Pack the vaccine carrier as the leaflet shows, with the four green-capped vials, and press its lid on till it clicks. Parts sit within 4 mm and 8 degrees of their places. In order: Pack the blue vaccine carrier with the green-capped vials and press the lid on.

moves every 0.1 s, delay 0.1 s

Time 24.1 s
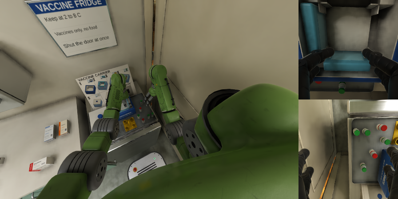C556 R512651351500600500410500456126t518426647i518574647m482574647r482426647e534615282 L452674362500600500456500590047t518531647i518468647m482439647r482557647e452614284

L483483472
L474493459
L468500450
L466502447
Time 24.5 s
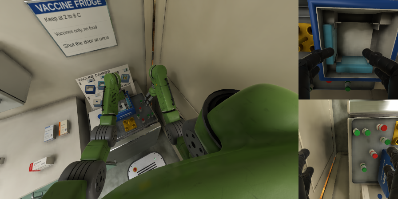C556 R512651351500600500410500456126t518426647i518574647m482574647r482426647e534615282 L446667352500600501456499590047t518531647i518468647m482439647r482558647e449620275

L466504446
L466507446
L466509447
L467511448
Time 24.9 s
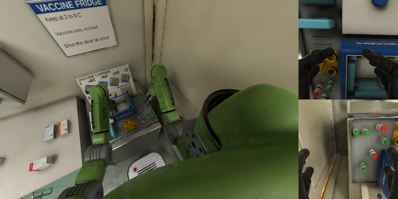C556 R512650351500600500410500456126t518426647i518574647m482574647r482426647e534615283 L432668330500600501456499590047t518531647i518468647m482439647r482558647e445629257

L468511448
L468511450
L472510456
L478508464
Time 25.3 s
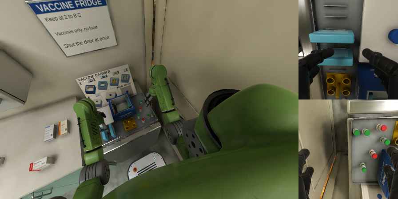C556 R512651351500600500410500456126t518426647i518574647m482574647r482426647e534615283 L419672309500600501456499590047t518531647i518468647m482439647r482558647e444633240

L485506475
L490504483
L495502491
hold
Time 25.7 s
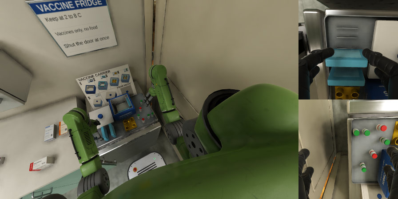C556 R512650351500600500410500456126t518426647i518574647m482574647r482426647e534615283 L411675298500600500456500590047t518531647i518468647m482439647r482558647e446635232

hold
L500500499500501500500
hold
hold
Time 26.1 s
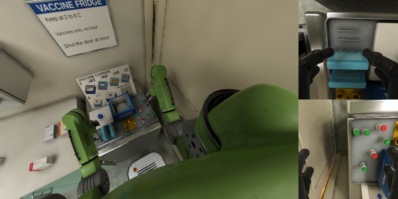C556 R512651351500600500410500456126t518426647i518574647m482574647r482426647e534615283 L411675297500600500456500590047t518531647i518468647m482439647r482558647e446634232

L505504501
L508509503500499500500
L507513502
L503514500
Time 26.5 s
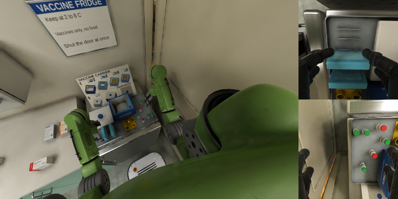C556 R512650351500600500410500456126t518426647i518574647m482574647r482426647e534615283 L413677298500600500456500590047t518531647i518468647m482439647r482558647e446635232

L501513499
L500510499
L501505499
hold
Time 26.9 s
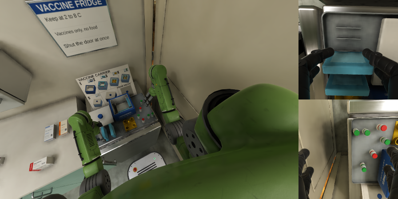C556 R512650351500600500410500456126t518426647i518574647m482574647r482426647e534615283 L413682298500600500456500590047t518531647i518468647m482439647r482558647e446637231

L501500499
hold
Lm500508500r500492500
Lm500514501r500486500
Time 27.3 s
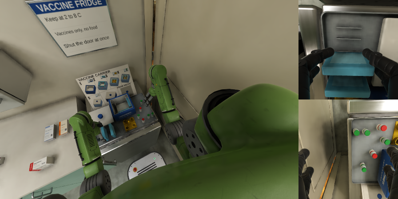C556 R512650351500600500410500456126t518426647i518574647m482574647r482426647e534615283 L413683298500600500456500590047t518531647i518468647m482439647r482557647e447638231

Lm500513500r500487500
Lm500515500r500481500
L500499499m500519501r500479500
hold
Lm500519501
Lr500481499
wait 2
L501489499
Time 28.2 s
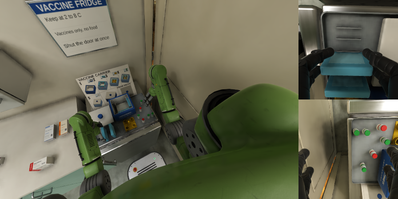C556 R512650351500600500410500456126t518426647i518574647m482574647r482426647e534615283 L413683298500600500456500590047t518531647i518468647m482444647r482551647e447638231

L501477500
L501462504500497501500
L504452509500493500500
L508450522500486500500
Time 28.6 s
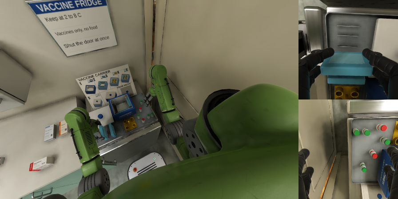C556 R512650351500600500410500456126t518426647i518574647m482574647r482426647e534615283 L414672300500600500453500588047t518531647i518468647m482444647r482551647e446635233

L513456534500478500500
L517468546500470500500
L519482552500465499500
L520491556500463499500
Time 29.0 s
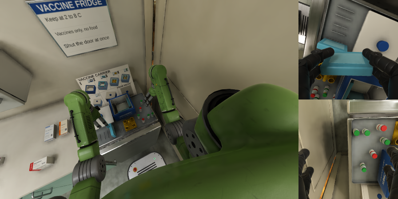C556 R512650352500600500410500456126t518426647i518574647m482574647r482426647e534615283 L419656316499600500425500567047t518531647i518468647m482444647r482551647e443622245

L521496557501462500500
L522498557501462500500
L522499556502462500500
L521498555502463500500
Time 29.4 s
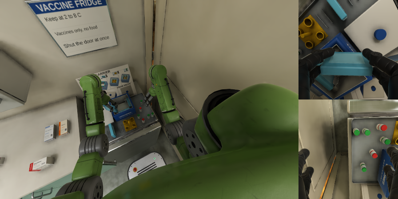C556 R512650351500600500410500456126t518426647i518574647m482574647r482426647e534615282 L429655343500600498401500511047t518531647i518468647m482444647r482551647e442619272

L520498552502464500500
L517497545502469500500
L513498536502475500500
L509498525503482500500
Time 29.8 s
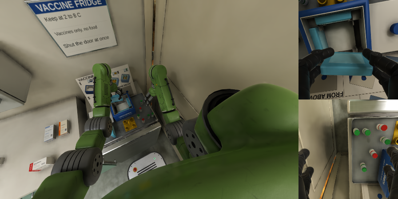C556 R512651351500600500410500456126t518426647i518574647m482574647r482426647e534615282 L436655360500600498405499470047t518531647i518468647m482444647r482551647e444613285

L506499516503488500500
L502499507502494500500
hold
hold
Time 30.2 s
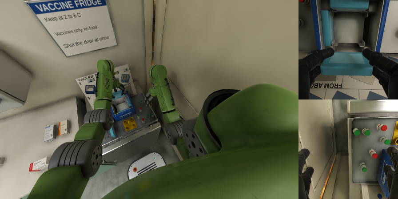C556 R512650351500600500410500456126t518426647i518574647m482574647r482426647e534615282 L438655367500600499410499456047t518531647i518468647m482444647r482551647e445606291

hold
hold
hold
L499510497
L498521497
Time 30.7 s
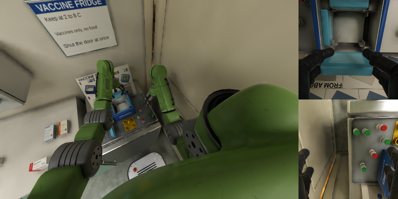C556 R512651351500600500410500456126t518426647i518574647m482574647r482426647e534615282 L438655367500600500410500456047t518531647i518468647m482444647r482551647e445606291

L498529497
L498530498
L499532498
L500531498
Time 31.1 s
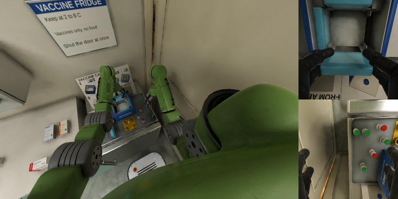C556 R512651351500600500410500456126t518426647i518574647m482574647r482426647e534615282 L437666367500600499410499456047t518531647i518468647m482444647r482551647e445608290

L500524498
L500517498
L500508499
hold
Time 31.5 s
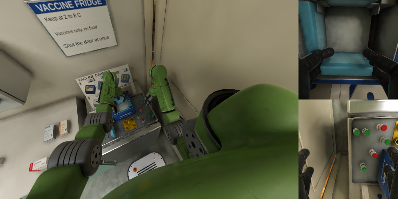C556 R512651351500600500410500456126t518426647i518574647m482574647r482426647e534615282 L437677367500600499410499456047t518531647i518468647m482444647r482551647e445609290

L500499498501500500500
hold
hold
Lm500494500r500506500
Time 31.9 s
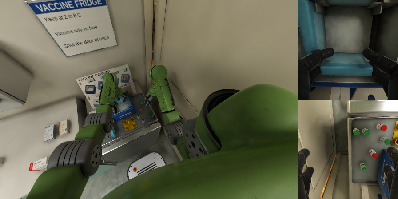C556 R512651351500600500410500456126t518426647i518574647m482574647r482426647e534615282 L437678367500600500410500456047t518531647i518468647m482444647r482551647e445609290

Lm500492500r500511500
Lm500491500r500513499
Lr500508499
Lm500499500r500499500
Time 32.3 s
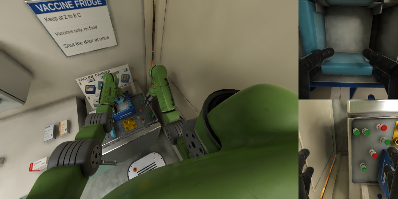C556 R512651351500600500410500456126t518426647i518574647m482574647r482426647e534615282 L437678367500600500410500456047t518531647i518468647m482437647r482559647e445609290

Lm500503500r500494500
Lm500505499r500491500
Lm500503500r500493500
Lm500500499r500499500
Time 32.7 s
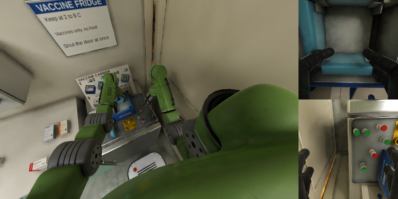C556 R512651351500600500410500456126t518426647i518574647m482574647r482426647e534615282 L437678367500600500410500456047t518531647i518468647m482440647r482554647e445609290

Lm500498500r500502500
Lr500503500
hold
L499498498
L499489498
L500479497500499500500
L500474492500495500500
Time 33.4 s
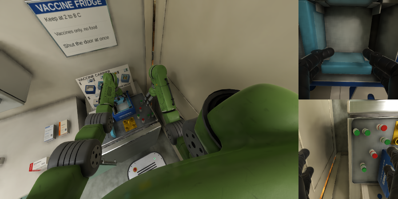C556 R512651351500600500410500456126t518426647i518574647m482574647r482426647e534615282 L437677367500600500410500456047t518531647i518468647m482438647r482556647e445609289

L500474485500489500500
L499484472500479500500
L499494459499470499500
L499501449499462499500
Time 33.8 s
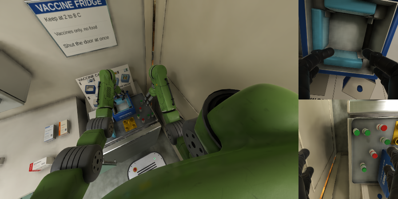C556 R512651351500600500410500456126t518426647i518574647m482574647r482426647e534615282 L437667361499600501419500442047t518531647i518468647m482438647r482556647e445616284

L499502446499458500500
L499502449499461500500
L499502456499466499500
L499502459498468499500
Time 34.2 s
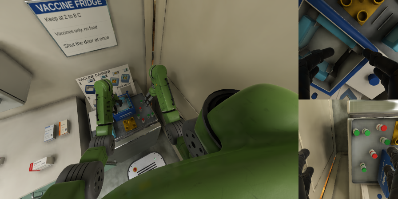C556 R512650351500600500410500456126t518426647i518574647m482574647r482426647e534615282 L437667341500600502462502408047t518531647i518468647m482438647r482556647e446631267

L499503454498464500500
L499503450498461500500
L499502454499465500500
L500501463499471500500
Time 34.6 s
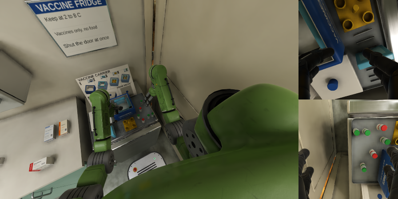C556 R512651351500600500410500456126t518426647i518574647m482574647r482426647e534615282 L437668319500600501519501402047t518531647i518468647m482438647r482556647e448635246

L500502473499479500500
L499502483499487500500
L499501493499494500500
L500500498
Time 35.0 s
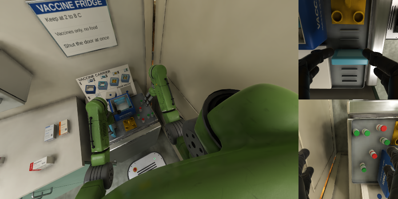C556 R512650352500600500410500456126t518426647i518574647m482574647r482426647e534615283 L436669311500600501543501410047t518531647i518468647m482438647r482556647e449635240

hold
hold
L498504491t500513500i500488500m500518500r500488500e500500493
L495509486t500518500i500483500m500513500r500493500e501501487
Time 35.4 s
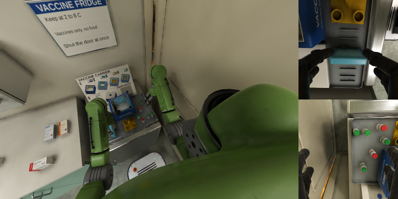C556 R512651351500600500410500456126t518426647i518574647m482574647r482426647e534615282 L436669310500600500544500410047t518531647i518468647m482438647r482556647e449634239

L496514489t500521500i500479500m500504500r500501500e501503489
L498518496t500519500i500480500m500490500r500512500e501505494
L500521499t500518500i500481500m500484500r500516500e501505495
L500519500t500515500i500484500m500485500r500515500e501506495
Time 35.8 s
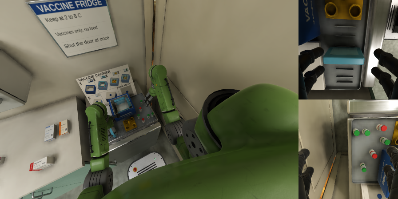C556 R512651351500600500410500456126t518426647i518574647m482574647r482426647e534615283 L435675307500600500544500410091t518554647i518447647m482446647r482554647e449636235

Re500499501 L500517499t500510499i500490499e500507497
L500514498
L500508499t500501500
Lt500499500
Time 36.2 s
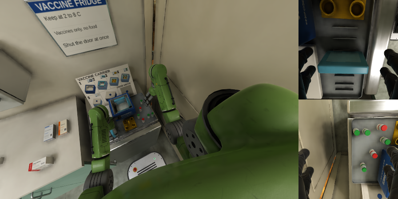C556 R512649351500600500410500456126t518426647i518574647m482574647r482426647e534614283 L435681306500600500544500410122t518569647i518432647m482431647r482569647e449637233

Lt500499500
hold
Lt500493500i500507500m500505500r500495500
Lt500483503i500517503m500507501r500485503
Lt500476504i500521504m500507501r500479504
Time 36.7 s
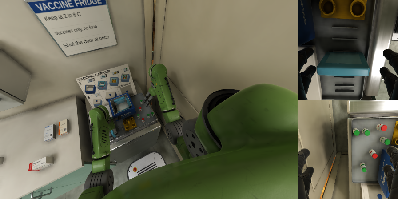C556 R512650351500600500410500456126t518426647i518574647m482574647r482426647e534614283 L435682307500600500544500410107t518561647i518438647m482435647r482564647e449637233

Lt500478502i500521502m500507500r500480502
Lt500484500i500518501m500507500r500486501
Lt500490498i500513499m500506499r500491499
Lt500491497i500510498m500508500r500489499
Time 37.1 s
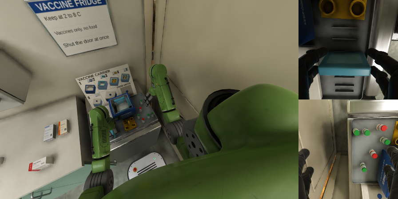C556 R512649351500600500410500456126t518426647i518574647m482574647r482426647e534614283 L435682307500600500544500410060t518537649i518461650m482439647r482548650e449637233

Li500507497m500509500r500488499
Li500505498
Lm500510501
hold
hold
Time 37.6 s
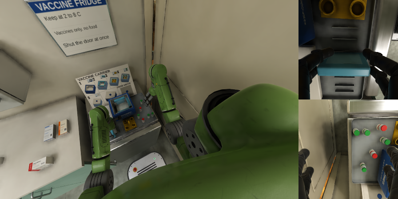C556 R512649351500600500410500456126t518426647i518574647m482574647r482426647e534614283 L435682307500600500544500410047t518531647i518468647m482438646r482546649e449637233

R493503495500493500500t500505500i500495500m500495500r500505500 L501489499
R484506490500485500500t500511500i500489500m500489500r500511500 L501478499500501500500
R474511483501475500500t500511500i500489500m500489500r500511500e497503490 L500464502e499493504
R466514479501468500500t500509499i500489499m500489499r500511499 L499455508
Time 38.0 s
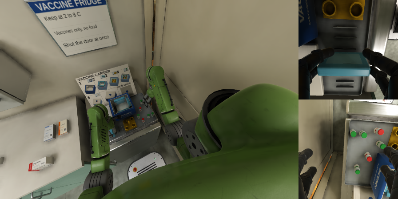C556 R506652348500600500421500438111t518436647i518564647m482564647r482436647e533615280 L435674307500600500543500410047t518531647i518468647m482438646r482546649e449635234

R459517476500462500500t500507500i500489500m500489500r500511500 L499451521
R456518475500459500500t500506500i500489500m500489500r500511500 L500455533
R455519475500458500500t500506500i500488500m500488500r500512500 L499467545
R456519475500458501500t500506500i500489500m500489500r500511500 L499479553
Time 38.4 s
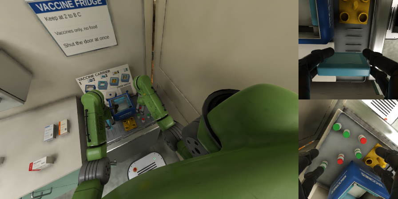C556 R490659339501600500461501408093t518444647i518552647m482552647r482448647e532617278 L435658318500600500543500410047t518531647i518468647m482438646r482546649e448625245

R458518475500460501500t500507500i500489500m500489500r500511500 L499490555
R460517476500462501500t500508500i500488500m500488500r500512500 L499495553
R465514479500467501500t500509500i500488500m500488500r500512500 L499498545
R472511482500473501500t500509500i500488500m500488500r500512500 L500498536
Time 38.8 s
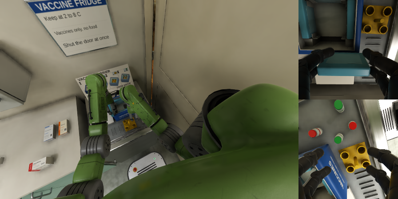C556 R473667329501600501517500401070t518453647i518539647m482539647r482461647e528619276 L434654340500600498543499410047t518531647i518468647m482438646r482546649e445618266

R481507486500481501500t500509500i500488500m500488500r500512500 L500498525
R488505491500488501500t500511500i500488500m500488500r500512500 L500498516502499500500
R494502495t500512500i500494500m500494500r500506500
Rt500512500i500495500m500495500r500505500 L500500501
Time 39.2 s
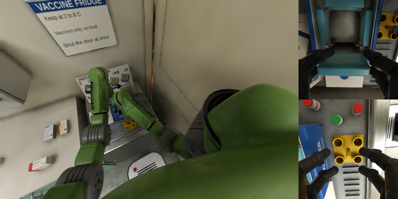C556 R465670324501600501541500409043t518465647i518525647m482525647r482475647e525620276 L434654350500600499544499410047t518531647i518468647m482438646r482546649e444614277

R500499499500500500500t500512500 L500500499
Rt500508498i500485496m500485496r500515496
Rt500501500i500499500m500499500r500501500
Rt500501500
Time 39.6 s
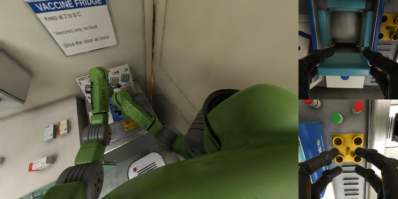C556 R465670324501600501541500409021t518478646i518516645m482516645r482484645e524620276 L434654350500600500544500410047t518531647i518468647m482438646r482546649e444615277

hold
R502499499
hold
hold
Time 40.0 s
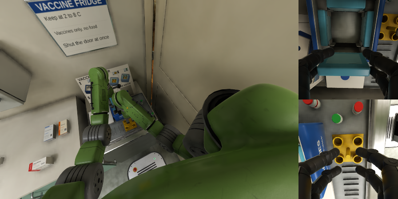C556 R465670324501600501541500409026t518479646i518521647m482521647r482479647e524620276 L434654350500600500544500410047t518531647i518468647m482438646r482546649e444615277

hold
R500510499500500501500 L501510499
R499521499 L501521499500501500500
R499528499 L500528499
